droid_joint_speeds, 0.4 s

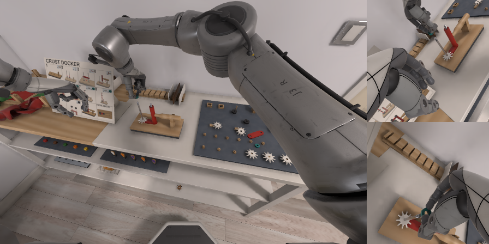R joints 113 6 -93 47 -84 79 -101, 631 218 183, -21 4 -98, 95 -25 -21, 4, tips 17 37 122, 18 65 123, 7 49 68, -11 46 60. L joints 120 107 -129 107 -55 43 145, 511 407 203, 0 0 -100, -78 62 0, 30, tips 15 -28 135, 26 -74 136, 7 -74 135, -11 -44 71. Torso joints 630. Base. Head 0 46. Camera 136 5 530, 70 0 -72, 0 -100 0

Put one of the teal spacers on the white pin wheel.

[-0.02, -0.03, -0.01, -0.01, -0.01, -0.02, 0.01, 1.00, -0.002, 0.000, -0.002, 0.000, 0.000, 0.000, 0.000, 0.000, 0.000, 0.000, 0.000, 0.000, 0.00, 0.00, 0.00, 0.00, 0.00, 0.00, 0.00, 0.71, 0.000, 0.000, 0.000, 0.000, 0.000, 0.000, 0.000, 0.000, 0.000, 0.000, 0.000, 0.000, 0.000, 0.000, 0.000, 0.000, 0.00, 0.00]
